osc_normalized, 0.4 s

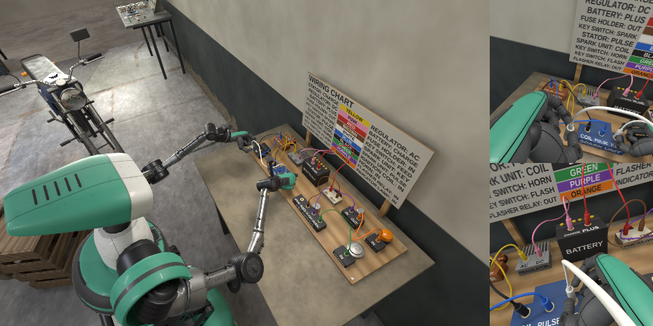R 736 6 56, 40 61 -68, 80 -59 -6, 9, tips 18 30 106, 18 64 108, 7 43 74, -10 40 66, -21 39 59. L 668 150 170, 22 -66 -72, -95 -32 0, 0, tips 19 -35 105, 19 -55 107, 7 -45 63, -10 -43 56, -22 -41 51. Base. Camera 159 -554 984, 38 59 -72, 79 -61 -8

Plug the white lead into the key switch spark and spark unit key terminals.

[0.010, 0.004, -0.004, 0.000, 0.000, 0.000, 0.98, 0.001, 0.029, -0.003, 0.000, -0.031, 0.000, 0.000, 0.000, 0.000, 0.000, 0.000, 0.000, 0.000, 0.000, 0.000, 0.000, 0.000, 0.000, 0.000, 0.000, 0.000, 1.00, 0.000, 0.000, 0.000, 0.000, 0.000, 0.000, 0.000, 0.000, 0.000, 0.000, 0.000, 0.000, 0.000, 0.000, 0.000, 0.000, 0.000, 0.000]
